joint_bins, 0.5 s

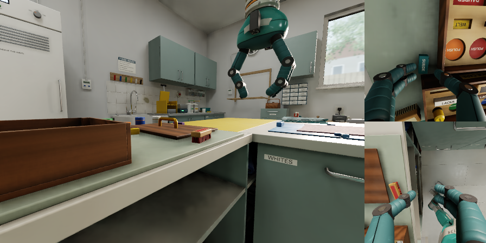R joints 127 80 -72 112 -68 99 24, 455 -211 987, 0 0 -100, -77 -64 0, 37, tips 0 -28 146, 12 26 146, -12 26 146. L joints 101 121 -66 121 -66 82 -31, 387 406 928, 6 -10 -99, 53 -84 12, 35, tips 0 27 145, 12 -26 146, -12 -26 147. Torso joints 359. Base. Camera 183 -13 946, 99 -14 -9, -14 -99 0

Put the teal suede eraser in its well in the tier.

128 128 128 128 128 128 128 74 128 128 128 128 128 128 128 128 128 124 129 124 130 125 121 125 65 128 128 128 128 128 128 128 128 128 128 128 128 128
